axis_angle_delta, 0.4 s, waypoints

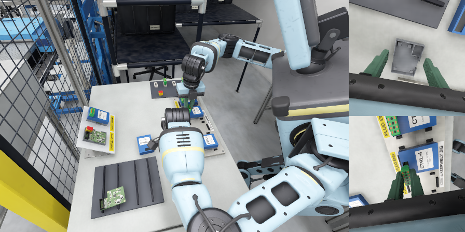R 479 3 82, 0 0 -100, -83 -55 0, 14. L 450 248 34, 0 0 -100, 59 -80 -1, 73. Base. Camera 334 603 624, 24 -67 -70, -93 -36 3

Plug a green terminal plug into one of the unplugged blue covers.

right position: 0.1 -0.1 -0.4; rotation: -0.44 0.56 0.70 0.7; gripper: 0.8
left position: 0.0 0.0 0.0
base: 0.0 0.0 0.0
